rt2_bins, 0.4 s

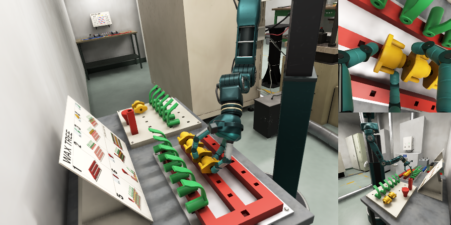R 118 512 920, 39 34 -86, 68 -73 3, 63, tips 0 -39 153, 35 20 152, -35 20 153. Base. Camera -58 1035 1369, 43 -78 -44, -90 -43 -13

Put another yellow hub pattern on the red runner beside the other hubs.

0 134 115 151 120 137 128 146 128 128 128 128 128 128 128 128 128 128 128 128
